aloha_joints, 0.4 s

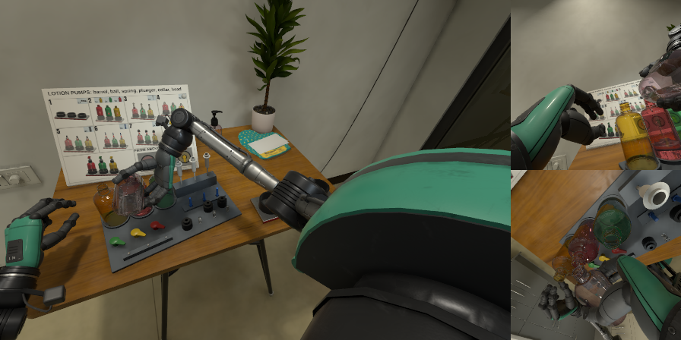R joints 47 32 -21 70 82 -94 111, 574 -179 898, 9 98 -16, -13 -15 -98, 51, tips 17 10 124, 21 75 125, 4 77 126, -12 78 122, -28 74 109. L joints 35 6 -37 60 -9 29 50, 634 -67 864, 55 -76 -35, -47 7 -88, 15, tips 15 -32 125, 24 -62 126, 6 -62 125, -10 -40 66, -22 -39 59. Torso joints 249. Base. Head -49 35. Camera 110 -67 1312, 46 -62 -63, -75 -66 9
[0.604, 0.111, -0.643, 1.039, -0.150, 0.498, 0.868, 0.16, 0.015, -0.032, 0.125, 0.024, -0.062, 0.126, 0.006, -0.062, 0.125, -0.010, -0.040, 0.066, -0.022, -0.039, 0.059, 0.815, 0.560, -0.363, 1.216, 1.440, -1.647, 1.940, 0.53, 0.017, 0.010, 0.124, 0.021, 0.075, 0.125, 0.004, 0.077, 0.126, -0.012, 0.078, 0.122, -0.028, 0.074, 0.109, 0.249, 0.000, 0.000, 0.000, -0.856, 0.611]

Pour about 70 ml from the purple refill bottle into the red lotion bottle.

[0.604, 0.111, -0.643, 1.039, -0.150, 0.498, 0.867, 0.15, 0.015, -0.032, 0.125, 0.024, -0.062, 0.126, 0.006, -0.062, 0.126, -0.010, -0.040, 0.066, -0.021, -0.039, 0.059, 0.764, 0.580, -0.355, 1.293, 1.409, -1.583, 1.913, 0.38, 0.017, 0.043, 0.118, 0.020, 0.057, 0.121, 0.004, 0.065, 0.123, -0.012, 0.075, 0.121, -0.027, 0.073, 0.109, 0.249, 0.000, 0.000, 0.000, -0.856, 0.611]
